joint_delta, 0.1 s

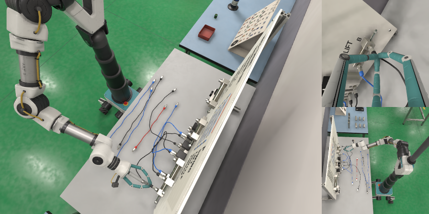R joints 11 47 -34 77 5 -10 -133, 695 -442 113, 87 9 -49, -48 -5 -87, 3, tips 0 3 194, 5 10 199, -5 9 199. Torso joints 528. Base. Camera 709 -396 1038, -22 33 -92, 81 59 2

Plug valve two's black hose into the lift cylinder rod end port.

R516492493490500501497513t500507497i479481489m521483489 B500500500
